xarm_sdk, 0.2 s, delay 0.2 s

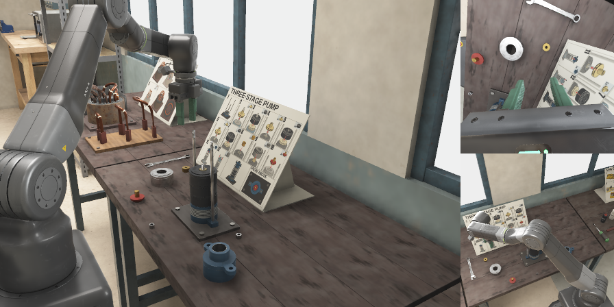R 577 429 203, 0 -1 -100, 91 42 -1, 46. Base. Camera 32 -769 606, 47 80 -37, 86 -51 0
arm.set_servo_cartesian([577.3, 428.7, 203.4, -179.7, 0.2, 115.1])
arm.set_gripper_position(354)
base.move(0.0, 0.0, 0.0)

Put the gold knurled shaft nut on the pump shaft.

arm.set_servo_cartesian([590.8, 474.8, 124.7, -180.0, -0.1, 122.0])
base.move(0.0, -0.2, 0.0)
